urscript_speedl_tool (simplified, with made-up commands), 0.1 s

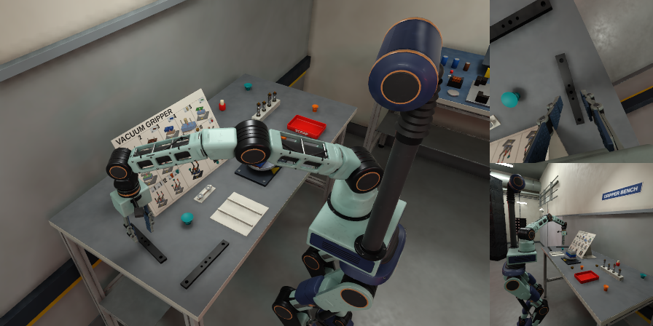R -325 944 765, 1 100 1, -72 1 -70, 44. Base. Camera 1857, 0 65 76, 100 0 0

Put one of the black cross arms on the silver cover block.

speedl(in_tool([0.006, 0.003, 0.008, 0.00, 0.00, 0.00]), a=5)
rq_move(173)
set_base([0.000, 0.000, 0.00])
